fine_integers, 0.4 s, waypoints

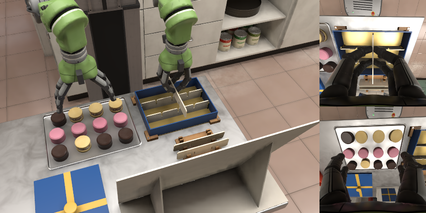R 400 -131 1011, 0 0 -100, -4 100 0, 126, tips 18 -74 147, 18 74 147, -18 74 147, -18 -74 147. L 375 137 970, -5 0 -100, -4 100 0, 0, tips 19 6 146, 18 -6 146, -18 -5 146, -18 7 146. Base. Camera 1014 -100 1630, -64 19 -75, 28 96 1
40015,-13081,101090,-673,31398,-26,12610,1842,-7383,14668,1842,7365,14673,-1842,7365,14673,-1842,-7364,14673,37456,13662,96965,579,-30932,-19,0,1853,621,14585,1842,-624,14574,-1842,-545,14573,-1842,709,14559,0,0,0

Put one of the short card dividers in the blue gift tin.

40016,-13104,101088,-673,31397,-25,12610,1842,-7381,14669,1842,7362,14674,-1842,7362,14674,-1842,-7362,14675,37348,13545,96374,592,-30933,-20,0,1849,-1757,13152,1842,2521,12443,-1842,2571,12458,-1842,-2500,12444,-9,-4,0
